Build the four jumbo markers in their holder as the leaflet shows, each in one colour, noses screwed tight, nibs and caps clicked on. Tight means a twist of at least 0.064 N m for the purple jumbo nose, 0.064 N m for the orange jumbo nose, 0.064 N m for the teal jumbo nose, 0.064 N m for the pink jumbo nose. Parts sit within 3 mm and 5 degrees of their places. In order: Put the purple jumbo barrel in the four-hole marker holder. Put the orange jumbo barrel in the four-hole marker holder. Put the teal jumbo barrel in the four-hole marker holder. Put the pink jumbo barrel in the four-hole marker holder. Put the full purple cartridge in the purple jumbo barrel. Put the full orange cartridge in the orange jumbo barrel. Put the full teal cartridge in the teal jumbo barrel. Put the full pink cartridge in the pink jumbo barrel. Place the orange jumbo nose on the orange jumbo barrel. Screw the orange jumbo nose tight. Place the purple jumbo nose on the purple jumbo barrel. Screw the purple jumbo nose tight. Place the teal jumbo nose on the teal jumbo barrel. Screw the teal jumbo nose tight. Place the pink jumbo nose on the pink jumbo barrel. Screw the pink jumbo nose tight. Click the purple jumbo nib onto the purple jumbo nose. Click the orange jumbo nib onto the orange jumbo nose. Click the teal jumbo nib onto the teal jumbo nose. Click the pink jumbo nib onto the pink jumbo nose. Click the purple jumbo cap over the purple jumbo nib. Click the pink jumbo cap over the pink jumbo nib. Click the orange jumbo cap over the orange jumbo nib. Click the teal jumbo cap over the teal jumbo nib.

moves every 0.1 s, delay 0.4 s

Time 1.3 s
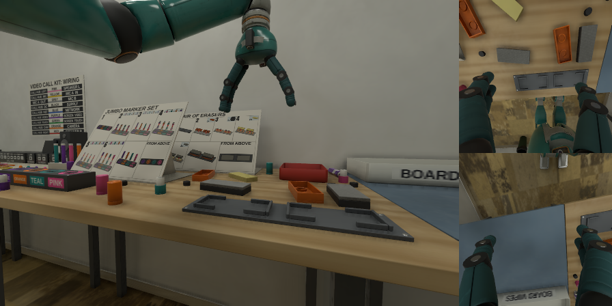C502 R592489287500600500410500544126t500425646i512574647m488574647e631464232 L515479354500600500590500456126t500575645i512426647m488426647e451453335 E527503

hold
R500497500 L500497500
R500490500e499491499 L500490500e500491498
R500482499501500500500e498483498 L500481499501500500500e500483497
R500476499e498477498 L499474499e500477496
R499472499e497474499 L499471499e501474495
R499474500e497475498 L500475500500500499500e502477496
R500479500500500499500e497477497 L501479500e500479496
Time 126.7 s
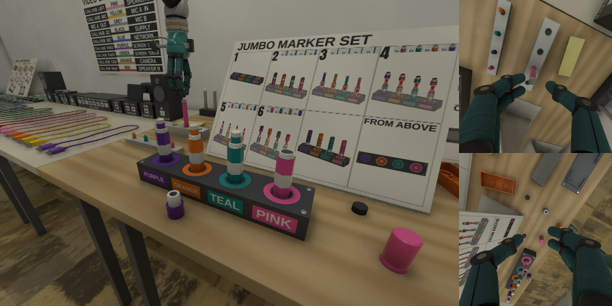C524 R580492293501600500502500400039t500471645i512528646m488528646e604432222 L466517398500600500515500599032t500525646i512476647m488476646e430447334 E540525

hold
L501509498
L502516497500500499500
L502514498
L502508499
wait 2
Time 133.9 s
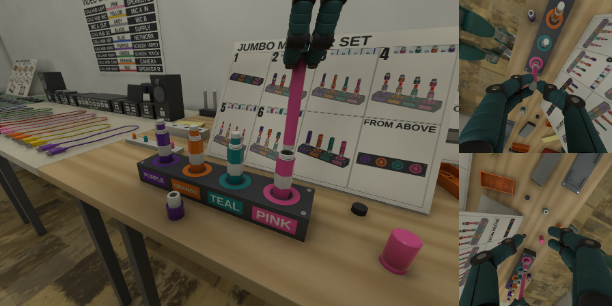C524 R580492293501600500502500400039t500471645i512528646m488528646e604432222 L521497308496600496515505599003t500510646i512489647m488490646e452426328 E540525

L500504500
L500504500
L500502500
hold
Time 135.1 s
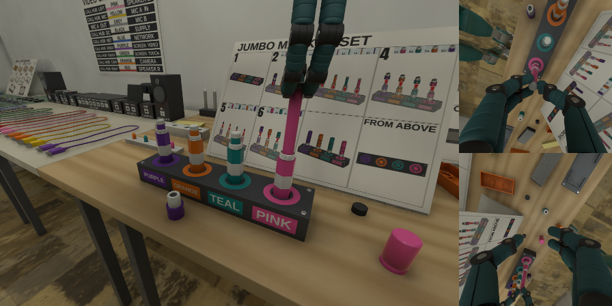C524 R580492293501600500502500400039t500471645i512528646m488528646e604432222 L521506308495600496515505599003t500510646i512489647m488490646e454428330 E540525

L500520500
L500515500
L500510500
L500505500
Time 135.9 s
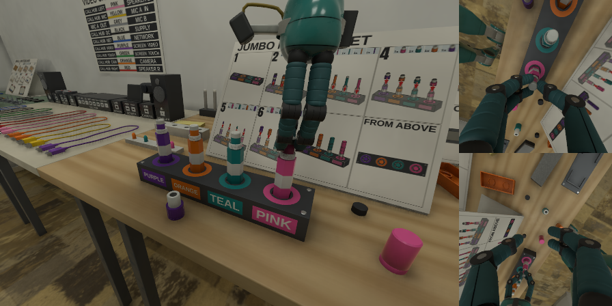C524 R580492293501600500502500400039t500471645i512528646m488528646e604432222 L521522308496600496515505599003t500510646i512489647m488490646e458435332 E540525

L499492500t500501500i500499500m500499500
L498487501t500502500i500498500m500498500
L493478503501500500500t500503500i500497500m500497500
L488471506501500499500t500504500i500496500m500495500
L482468509501500498500t500512500i500489499m500487500
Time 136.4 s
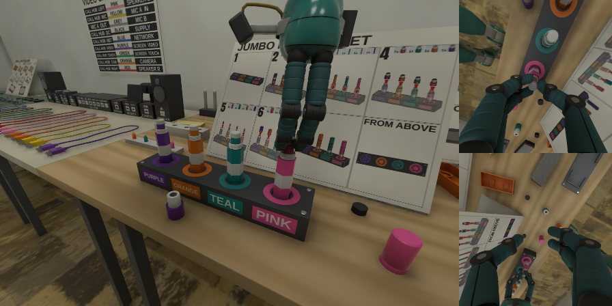C524 R580492293501600500502500400039t500471645i512528646m488528646e604432222 L521521308496600496515505599004t500510646i512489647m488490646e458435332 E540525

L477467513501500499500i500491500m500488500e464488493
L474469515502500499500i500494499m500494500
L474471515502500499500
L477476513501500499500m500502500
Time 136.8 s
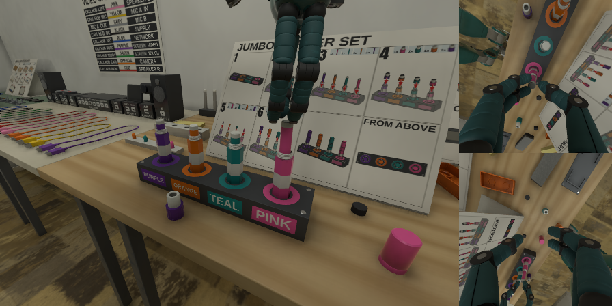C524 R580492293500600500502500400039t500471645i512528646m488528646e604432222 L517511310497600497515503599012t500514646i512485647m488485646e452432331 E540525

L482482511
L488488507501500500500
L494493504
L497496501
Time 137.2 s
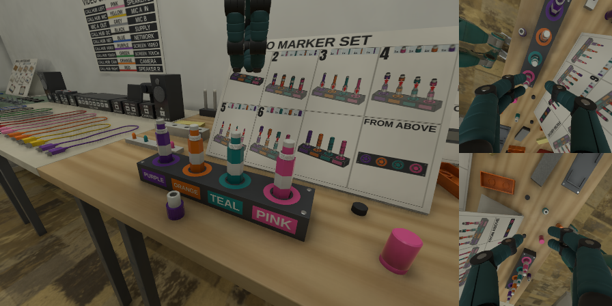C524 R580492293500600500502500400039t500471645i512528646m488528646e604432222 L506497316500600499515501599030t500524646i512478646m488476646e435428328 E540525

hold
L500500500
hold
B501500499
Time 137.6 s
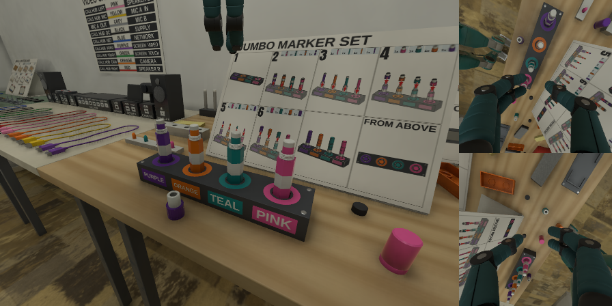C524 R580492293500600500502500400039t500471645i512528646m488528646e604432222 L501492319500600500515500599029t500524646i512477646m488478646e427429326 E540525

B509498489
B524496472
B538493456
B546490447
B546490447
B537493457
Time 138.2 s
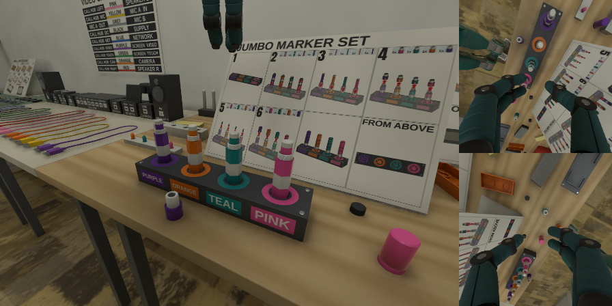C524 R580492293501600500502500400039t500471645i512528646m488528646e604432223 L501492319500600501515499599029t500524646i512477646m488478646e428429326 E540525

B521496475
hold
hold
hold
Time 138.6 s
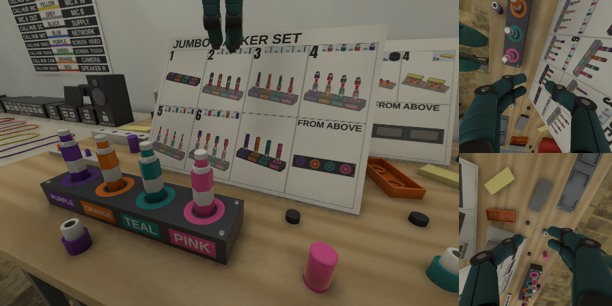C524 R580492293500600500502500400039t500471645i512528646m488528646e603432222 L501492319500600500515500599029t500524646i512477646m488478646e427429325 E540525

hold
hold
hold
hold
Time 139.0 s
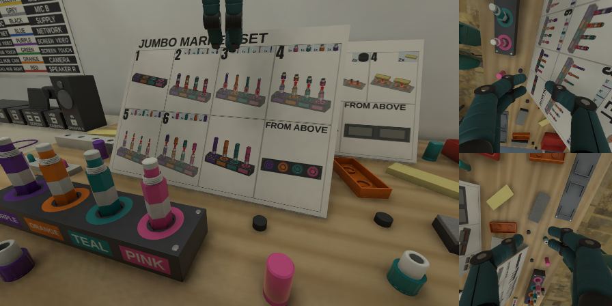C524 R580492293500600500502500400039t500471645i512528646m488528646e604432222 L501492319500600500515500599029t500524646i512477646m488478646e427429326 E540525

hold
hold
hold
L499487504t500506499i500494500m500494500
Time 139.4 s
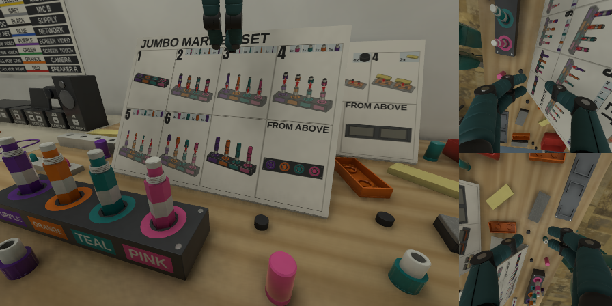C524 R580492293500600500502500400039t500471645i512528646m488528646e604432222 L501492319500600500515500599029t500524646i512477646m488478646e427429326 E540525

L497474510
L494470522t500504500
L490472534
L487477542
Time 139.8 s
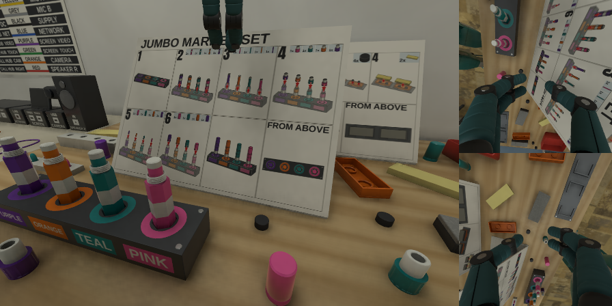C524 R580492293501600500502500400039t500471645i512528646m488528646e604432222 L501492319500600500515500599029t500524646i512477646m488478646e427429326 E540525

L485483546
L483488548
L481492549e496502499
L478496548
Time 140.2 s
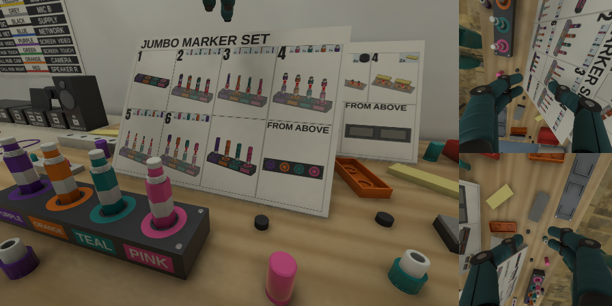C524 R580492293501600500502500400039t500471645i512528646m488528646e604432222 L499480328500600500515500599040t500529646i512472646m488472646e424428325 E540525

L475499546
L473502545
L471505546
L469508544
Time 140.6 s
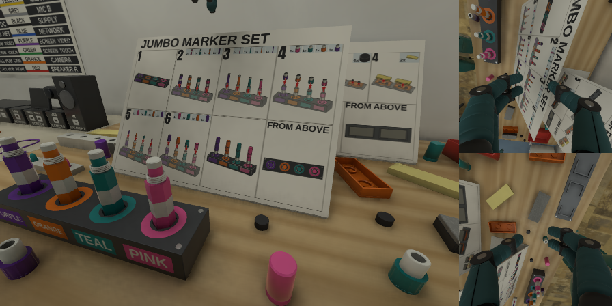C524 R580492293501600500502500400039t500471645i512528646m488528646e604432222 L491474349500600499515500599041t500529646i512472646m488472646e422430324 E540525

L468511541
L466514538e500503502
L465518535
L463522530
